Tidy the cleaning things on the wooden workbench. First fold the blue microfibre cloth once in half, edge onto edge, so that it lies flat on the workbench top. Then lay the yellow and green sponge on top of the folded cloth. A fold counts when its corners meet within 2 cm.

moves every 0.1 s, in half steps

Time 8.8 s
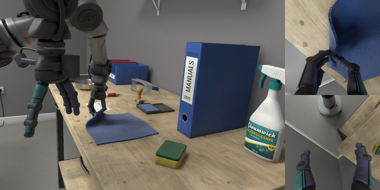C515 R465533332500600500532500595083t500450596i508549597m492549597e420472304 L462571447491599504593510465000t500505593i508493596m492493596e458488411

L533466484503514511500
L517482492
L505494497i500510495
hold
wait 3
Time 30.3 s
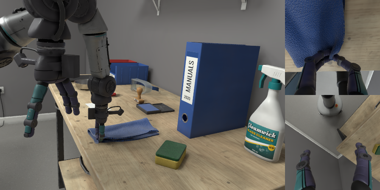C515 R465533332500600500532500595083t500450596i508549597m492549597e420472304 L470579413499600504529505405003t500506593i508492595m492492595e458484397

L496484501t500490495m500509496
L490480499t500489495i500510496m500510496
L485480496
L485488494
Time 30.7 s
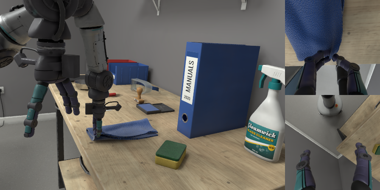C515 R465533332500600500532500595083t500450596i508549597m492549597e420472304 L468576412499600504529505405002t500505594i508491596m492492596e456481396

L487496495t500489494i500511496m500510496
L493500496
hold
Lm500511495
Lt500488494
L500500500i500511495
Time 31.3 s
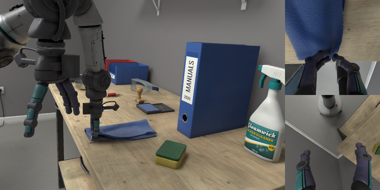C515 R465533332500600500532500595083t500450596i508549597m492549597e420472304 L467576412499600504529505405002t500505594i508491596m492493596e456480397

L500504500
L501510498
L501514496t500492496i500509497m500508497
L501516496t500500499i500503499m500501499
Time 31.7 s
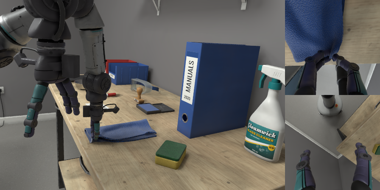C515 R465533332500600500532500595083t500450596i508549597m492549597e420472304 L467577411499600504529505405002t500505594i508491596m492492596e457481397

L501510496t500507501i500497500m500496500
L502504494t500506502i500498501m500497501
L502500494t500509502i500494501m500494501
L502500494t500504501i500497501m500497501
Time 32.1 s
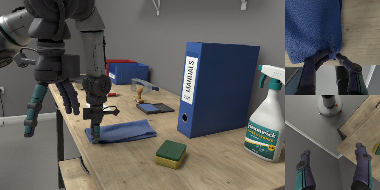C515 R465533332500600500532500595083t500450596i508549597m492549597e420472304 L467579410498600505529505405012t500512596i508489597m492489597e457483397

L502500494t500505500i500494500m500493500
L502500494t500500499i500497500m500498500
L502500494t500503500i500494500m500495500
L502498494t500505500i500492500m500493500
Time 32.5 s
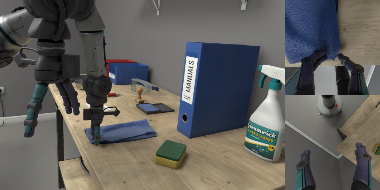C515 R465533332500600500532500595083t500450596i508549597m492549597e420472304 L468579409499600504529505405022t500516596i508483597m492483597e457483396

L501486496i500492499m500492499
L499474498502502501500i500495500m500495500
L489458503506508502500i500499500m500499500
L477448509510514503500i500502500m500502500
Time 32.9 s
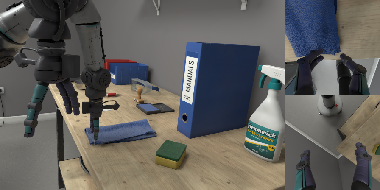C515 R465533332500600500532500595083t500450596i508549597m492549597e420472304 L466572409498600507525508404032t500521596i508477597m492478597e455479392

L475452510512516503500m500502500
L479466509512514503500
L488482507
L495494503502504501500
